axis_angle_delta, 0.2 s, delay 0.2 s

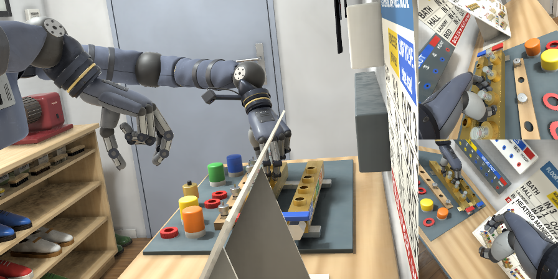R 458 -220 214, 0 1 -100, 98 20 0, 40, tips 15 19 124, 24 74 125, 7 74 125, -10 40 66, -22 39 59. L 640 92 79, 0 1 -100, -33 94 1, 33, tips 15 -24 124, 24 -72 125, 6 -71 125, -10 -42 56, -22 -42 51. Base. Camera 688 -990 399, -15 97 -21, 98 12 -14

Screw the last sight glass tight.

right position: 0.0 -0.1 0.0; thumb: 0.0 0.0 0.0; index: 0.0 0.0 0.0; middle: 0.0 0.0 0.0; ring: 0.0 0.0 0.0; little: 0.0 0.0 0.0
left position: 0.0 -0.2 0.0; rotation: -0.01 -0.01 1.00 33.7; gripper: 3.8; thumb: 0.0 0.3 0.0; index: 0.0 -0.1 0.0; middle: 0.0 -0.1 0.0; ring: 0.0 0.1 0.6; little: 0.1 0.2 0.6
base: 0.0 0.0 0.0
